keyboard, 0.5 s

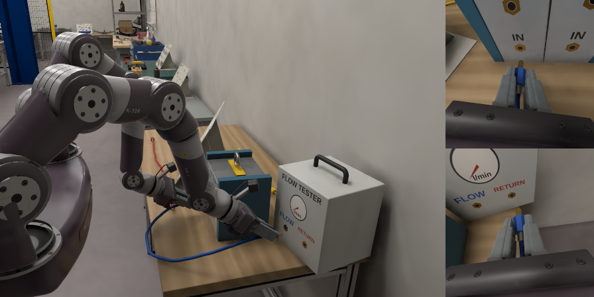R 134 545 787, 79 59 18, 27 -7 -96, 17. L -98 610 1051, 76 56 34, 20 29 -94, 17. Base. Camera 674, 1 37 93, 100 -2 0

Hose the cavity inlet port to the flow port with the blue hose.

R> d12 f54 w77 i3 q9 x17 L> x17
